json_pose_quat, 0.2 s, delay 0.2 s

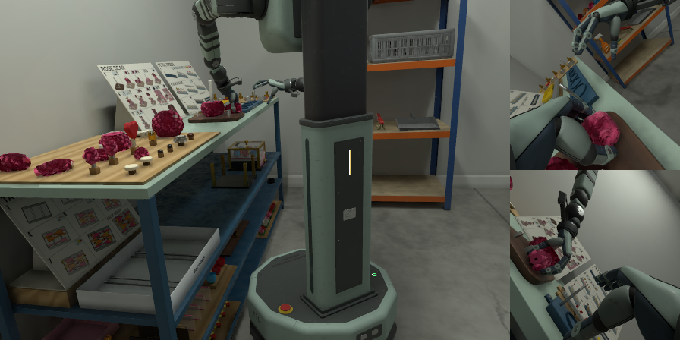R 640 -139 862, 45 64 -62, 24 58 78, 81, tips 13 -10 103, 18 89 104, 3 89 105, -11 90 102. L 604 15 813, -6 -13 -99, -80 60 -3, 42, tips 12 -9 104, 17 -62 105, 3 -64 105, -11 -62 102. Base. Camera -986 681 1026, 87 -40 -28, -44 -90 -7
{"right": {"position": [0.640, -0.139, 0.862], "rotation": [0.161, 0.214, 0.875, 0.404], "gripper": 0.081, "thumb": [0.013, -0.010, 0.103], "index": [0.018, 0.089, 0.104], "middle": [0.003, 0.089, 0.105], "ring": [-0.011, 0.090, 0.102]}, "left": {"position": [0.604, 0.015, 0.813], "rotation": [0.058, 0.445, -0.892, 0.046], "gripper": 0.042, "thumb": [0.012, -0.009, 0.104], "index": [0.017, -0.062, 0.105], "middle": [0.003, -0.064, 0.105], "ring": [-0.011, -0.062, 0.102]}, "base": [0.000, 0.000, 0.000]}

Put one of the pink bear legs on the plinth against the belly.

{"right": {"position": [0.640, -0.139, 0.861]}, "left": {"position": [0.605, 0.015, 0.813], "gripper": 0.046, "thumb": [0.012, -0.006, 0.104], "index": [0.017, -0.064, 0.105], "middle": [0.003, -0.066, 0.105], "ring": [-0.011, -0.065, 0.102]}}
